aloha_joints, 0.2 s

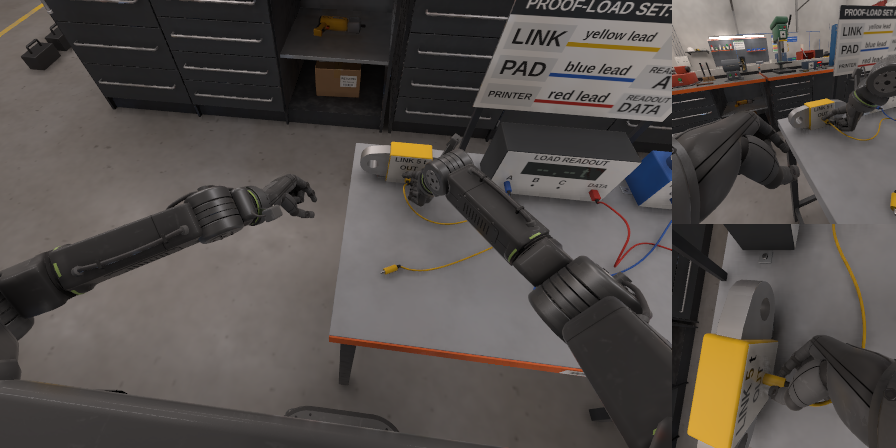R joints 48 18 -55 60 37 -55 156, 679 -102 890, 64 61 -47, -4 -57 -82, 5, tips 14 26 104, 14 50 105, 5 38 53, -9 36 47, -18 35 42. L joints 32 53 -57 117 25 -34 80, 501 103 985, 14 -62 -78, -98 1 -18, 11, tips 12 -23 104, 12 -56 105, 6 -36 62, -8 -34 56, -18 -33 50. Torso joints 828. Base. Head 7 56. Camera 126 10 1487, 56 7 -83, 12 -99 0
[0.550, 0.930, -0.992, 2.039, 0.433, -0.599, 1.389, 0.13, 0.012, -0.023, 0.104, 0.012, -0.056, 0.105, 0.006, -0.036, 0.062, -0.008, -0.034, 0.056, -0.018, -0.033, 0.050, 0.831, 0.310, -0.960, 1.046, 0.651, -0.959, 2.724, 0.06, 0.014, 0.026, 0.104, 0.014, 0.050, 0.105, 0.005, 0.038, 0.053, -0.009, 0.036, 0.047, -0.018, 0.035, 0.042, 0.828, 0.000, 0.000, 0.000, 0.119, 0.970]

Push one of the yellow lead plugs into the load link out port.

[0.551, 0.930, -0.992, 2.038, 0.434, -0.599, 1.388, 0.14, 0.012, -0.023, 0.104, 0.012, -0.056, 0.105, 0.005, -0.037, 0.062, -0.008, -0.034, 0.055, -0.018, -0.033, 0.050, 0.830, 0.311, -0.959, 1.047, 0.652, -0.960, 2.724, 0.11, 0.014, 0.024, 0.104, 0.013, 0.053, 0.105, 0.005, 0.038, 0.053, -0.009, 0.036, 0.046, -0.018, 0.035, 0.042, 0.828, 0.000, 0.000, 0.000, 0.119, 0.970]
